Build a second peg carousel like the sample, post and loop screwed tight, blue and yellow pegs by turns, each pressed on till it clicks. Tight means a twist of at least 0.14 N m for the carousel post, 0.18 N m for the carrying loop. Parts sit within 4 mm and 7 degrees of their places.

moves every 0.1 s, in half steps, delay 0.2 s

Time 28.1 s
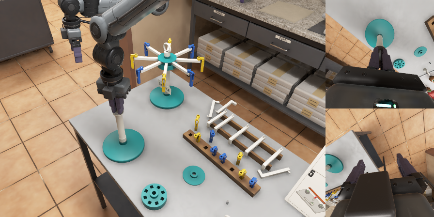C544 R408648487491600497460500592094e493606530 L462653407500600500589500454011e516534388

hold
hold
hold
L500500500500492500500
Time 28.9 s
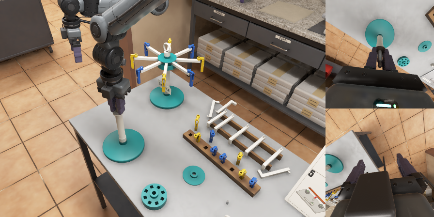C544 R408648487491600497460500592094e493606530 L462653407500600500597500478020e517536386

L500500500500390500500
L500500500500390500500
L501500498500390500500
L500500500500390500500
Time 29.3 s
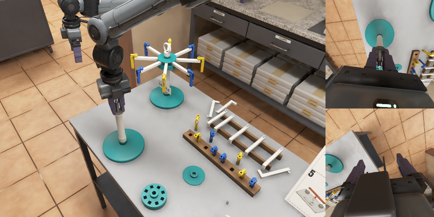C544 R408648487491600497460500592094e493606530 L462653407500600500582500558020e520543383

L500502500500388500500
L500502500500388500500
L500500500500390500500
L500500500500390500500e507522498
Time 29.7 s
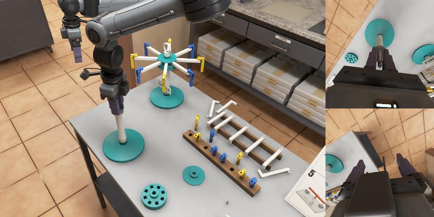C544 R408648487491600497460500592094e493606530 L462653407499600500521500598020e522548381

L500500500500390500500
L500500500500390500500
L500500500500388500500
L499500502500388500500
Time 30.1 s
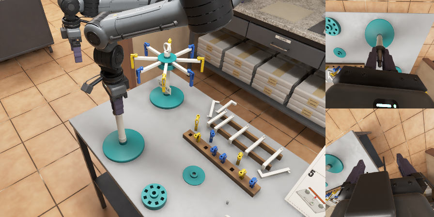C544 R408648487491600497460500592094e493606530 L462653406499600500433500574020e525555381

L500500500500390500500
L500500500500390500500e502506501
L500500500500390500500e498498501
L500500500500390500500e498498501
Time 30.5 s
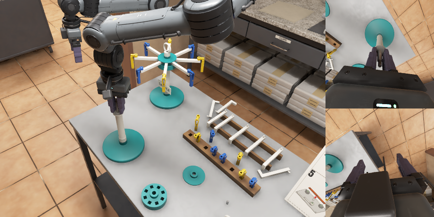C544 R408648487491600497460500592094e493606530 L463653407499600500400499499020e526559381

L500502500500390500500e502504501
L500500500500388500500e500500500
L500500500502388501500e501498498
L500498500502396501480e498494499
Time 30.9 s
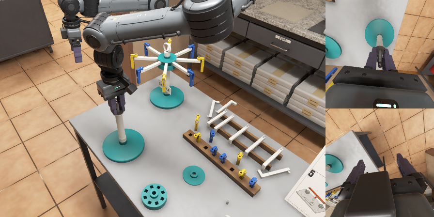C544 R408648487491600497460500592094e493607530 L463654407500600499434499425020e526559381

L500500500500434500500
L499500502500474500500
hold
L500500500
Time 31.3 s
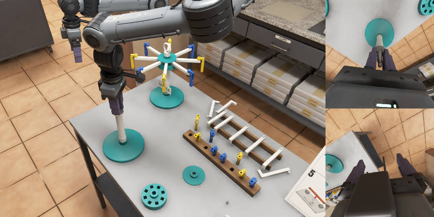C544 R408648487491600497460500592094e493606530 L462653407500600500480499402012e526559381

hold
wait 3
L500500500500548500500
L500500500500594500500e492472498
L500500500500610500500
